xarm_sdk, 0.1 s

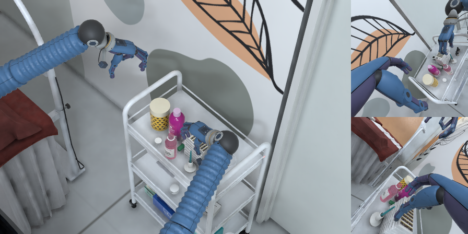R 885 -84 898, 5 30 -95, 14 94 30, 62, tips 15 0 143, 24 77 142, 6 75 142, -9 31 71. L 823 186 1141, 2 1 -100, -91 41 -2, 94, tips 15 13 142, 24 -96 142, 6 -96 142, -9 -32 70. Camera -32 -867 2623, 44 42 -79, 70 -72 1
right.set_servo_cartesian([884.9, -84.1, 898.1, 162.5, 0.6, 171.5])
right.set_gripper_position(451)
right.move_thumb(14.9, -0.4, 142.8)
right.move_index(23.8, 77.3, 142.3)
right.move_middle(5.9, 75.3, 142.1)
right.move_ring(-8.9, 31.4, 70.7)
left.set_servo_cartesian([822.9, 186.2, 1141.3, -178.9, 1.0, -114.2])
left.set_gripper_position(688)
left.move_thumb(15.3, 12.7, 141.6)
left.move_index(23.6, -96.5, 142.4)
left.move_middle(5.8, -96.1, 142.0)
left.move_ring(-8.7, -31.9, 70.3)

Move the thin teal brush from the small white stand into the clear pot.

right.set_servo_cartesian([885.1, -84.1, 892.1, 162.6, 0.5, 175.5])
right.set_gripper_position(375)
right.move_thumb(14.9, 6.6, 143.8)
right.move_index(23.8, 69.3, 142.3)
right.move_middle(5.9, 70.3, 142.1)
right.move_ring(-9.2, 31.3, 70.3)
left.set_servo_cartesian([829.0, 178.0, 1113.2, -178.9, 1.4, -118.2])
left.set_gripper_position(653)
left.move_thumb(15.3, 10.8, 143.6)
left.move_index(23.6, -92.5, 142.4)
left.move_middle(5.8, -91.2, 142.0)
left.move_ring(-8.7, -31.4, 71.3)
